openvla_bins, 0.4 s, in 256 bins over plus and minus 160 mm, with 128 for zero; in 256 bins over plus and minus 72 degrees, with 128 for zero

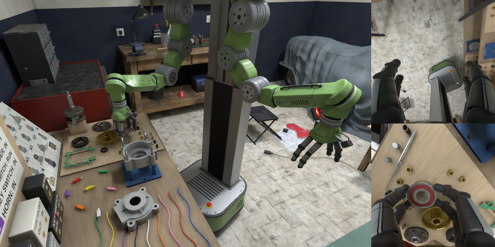R -292 49 1031, 1 85 52, -37 49 -79, 49, tips 18 -56 148, 18 9 147, -18 9 147, -18 -55 146. L 474 128 775, 1 85 52, -98 11 -17, 126, tips 18 74 147, 18 -74 147, -18 -74 147, -18 74 147. Base. Camera 645, -1 -85 -52

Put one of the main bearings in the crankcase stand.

145 106 88 127 88 104 69 128 128 128 128 128 128 128 128 128 128 128 128 128 128 128 128 128 128 255 128 128 128 128 128 128 128 128 128 128 128 128 128 128 128
